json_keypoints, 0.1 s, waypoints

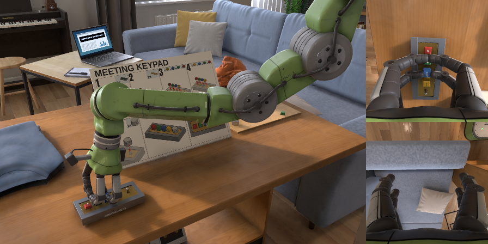R 387 -735 207, 0 0 -100, 0 100 0, 126, tips 18 -74 147, 18 74 147, -18 74 147, -18 -74 147. L 287 670 32, 1 23 -97, 100 2 2, 0, tips 18 7 130, 18 -4 130, -18 -13 129, -18 14 129. Base. Camera -363 841 574, 75 -47 -46, -53 -85 1
{"right": {"points": [387.3, -735.3, 326.8, 387.1, -808.0, 206.6, 387.1, -661.9, 207.0], "thumb": [18.4, -73.8, 146.7], "index": [18.4, 73.6, 146.7], "middle": [-18.4, 73.6, 146.7], "ring": [-18.4, -73.6, 146.7]}, "left": {"points": [286.0, 643.2, 149.2, 297.1, 670.7, 32.5, 277.2, 670.2, 32.2], "thumb": [18.4, 7.2, 129.9], "index": [18.4, -4.2, 129.9], "middle": [-18.4, -13.2, 128.6], "ring": [-18.4, 13.7, 128.8]}, "base": [0.0, 0.0, 0.000]}

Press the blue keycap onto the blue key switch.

{"right": {"points": [387.5, -734.2, 327.9, 387.4, -807.2, 207.8, 387.4, -661.1, 208.0]}, "left": {"points": [284.5, 642.8, 141.8, 294.8, 670.1, 24.9, 274.8, 669.6, 24.8], "thumb": [18.4, 2.4, 127.4], "index": [18.4, 3.6, 125.4], "middle": [-18.4, -4.8, 125.6], "ring": [-18.4, 4.4, 125.8]}, "base": [-0.2, 0.1, 0.000]}
